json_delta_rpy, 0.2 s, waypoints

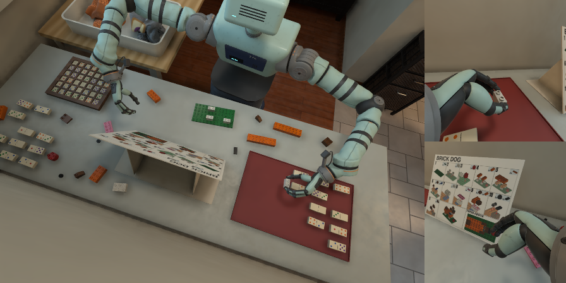R 570 -317 862, -10 63 -77, 99 16 0, 29, tips 13 19 104, 18 60 105, 4 60 105. L 598 348 839, 11 -80 -59, -99 -13 0, 27, tips 14 -18 105, 17 -58 105, 3 -58 106. Base. Camera 876 108 1597, -38 -10 -92, -40 91 6

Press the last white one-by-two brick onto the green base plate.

{"right": {"position": {"x": 0.4, "y": -0.9, "z": -0.7}, "rotation": {"roll": -0.1, "pitch": 0.0, "yaw": 0.0}, "grip": 0.36, "thumb": {"thumb_x": 0.1, "thumb_y": -0.8, "thumb_z": -0.1}, "index": {"index_x": -0.1, "index_y": 0.7, "index_z": -0.1}, "middle": {"middle_x": -0.1, "middle_y": 0.5, "middle_z": 0.0}}, "left": {"position": {"x": 0.4, "y": -0.9, "z": -0.1}, "grip": 0.15, "thumb": {"thumb_x": 0.6, "thumb_y": -9.2, "thumb_z": -1.5}, "index": {"index_x": -0.2, "index_y": 5.3, "index_z": -1.2}, "middle": {"middle_x": 0.2, "middle_y": 3.9, "middle_z": -1.1}}, "base": {"forward": -5.0, "left": -20.1, "turn_left": 3.1}}
